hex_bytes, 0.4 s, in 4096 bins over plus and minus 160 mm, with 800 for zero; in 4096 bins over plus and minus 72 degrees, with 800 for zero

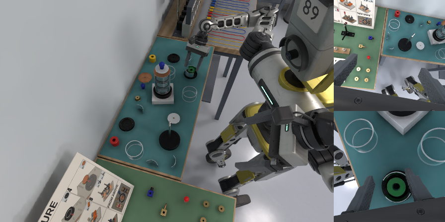R 128 790 791, -27 84 -47, -86 0 50, 55. L 182 442 199, -56 80 21, 35 0 94, 110. Base. Camera 867, 0 84 54, 100 1 0

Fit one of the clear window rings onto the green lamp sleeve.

ACC6BD94398A8835EE296800800800800800800000800800800
